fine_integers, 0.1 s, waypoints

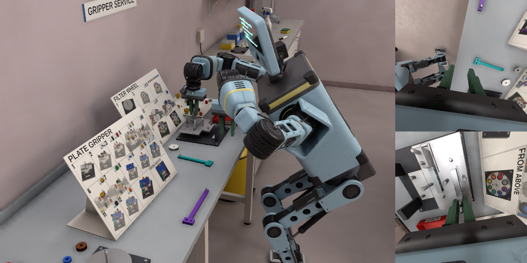R 520 -106 85, 0 0 -100, 97 -24 0, 11. L 350 269 172, -1 1 -100, 97 -24 -1, 32. Base. Camera 321 1596 828, 10 -89 -44, -99 -10 -1
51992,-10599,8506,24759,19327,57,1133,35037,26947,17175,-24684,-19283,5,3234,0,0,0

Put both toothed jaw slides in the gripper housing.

51992,-10600,8006,24719,19337,-84,9,35104,26974,17190,-24702,-19292,77,3234,0,100,0
